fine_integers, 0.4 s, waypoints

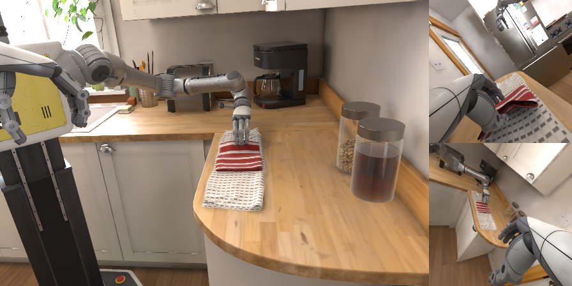R 590 -3 347, 0 6 -100, 0 100 6, 71, tips 12 7 134, 25 95 135, 7 95 135, -12 95 131. L 348 619 53, 31 -29 -90, -67 61 -43, 32, tips 16 -34 134, 25 -83 135, 7 -83 135, -11 -81 131. Camera 1133 -75 492, -74 55 -38, 62 78 -7
59009,-346,34689,-30,31386,881,7109,1154,747,13377,2502,9475,13521,674,9477,13512,-1154,9505,13139,34819,61918,5338,-11729,26609,-6043,3247,1587,-3394,13357,2517,-8260,13520,696,-8262,13483,-1082,-8064,13076

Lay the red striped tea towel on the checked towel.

58951,-275,34706,-37,31384,887,7089,1183,773,13357,2500,9492,13520,669,9445,13519,-1151,9522,13139,34706,61834,5368,-11822,26549,-6023,6525,1225,-1317,13361,2518,-9459,13522,696,-9423,13483,-1083,-9360,13176
